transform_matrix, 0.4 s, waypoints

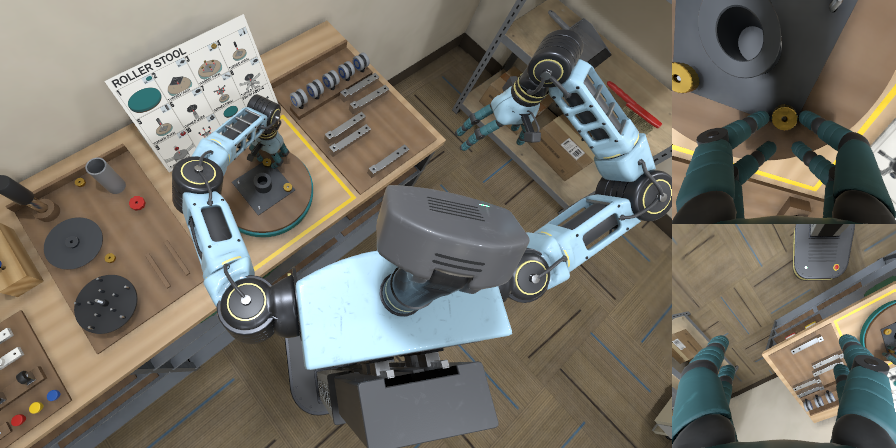R 376 -304 1192, 0 0 -100, 0 100 0, 112, tips 19 -66 131, 19 66 131, -19 66 131, -19 -66 131. L 579 181 848, 0 0 -100, 61 80 0, 30, tips 19 23 131, 19 -23 131, -19 -16 129, -19 17 129. Base. Camera -24 165 1861, 33 -14 -93, -16 -98 9
right matrix: -1.000 0.000 -0.002 0.376 0.000 1.000 0.001 -0.304 0.002 0.001 -1.000 1.192; gripper: 0.112; thumb: 0.019 -0.066 0.131; index: 0.019 0.066 0.131; middle: -0.019 0.066 0.131; ring: -0.019 -0.066 0.131
left matrix: -0.796 0.605 0.004 0.579 0.605 0.796 -0.001 0.181 -0.004 0.001 -1.000 0.848; gripper: 0.030; thumb: 0.019 0.023 0.131; index: 0.019 -0.023 0.131; middle: -0.019 -0.016 0.129; ring: -0.019 0.017 0.129
base: 0.000 0.000 0.000

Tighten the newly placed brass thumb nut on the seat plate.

right matrix: -1.000 0.000 -0.001 0.376 0.000 1.000 0.001 -0.304 0.001 0.001 -1.000 1.192
left matrix: -0.899 -0.438 -0.001 0.581 -0.438 0.899 0.002 0.200 0.000 0.002 -1.000 0.848; gripper: 0.009; thumb: 0.019 0.018 0.131; index: 0.019 -0.017 0.131; middle: -0.019 -0.017 0.131; ring: -0.019 0.016 0.132
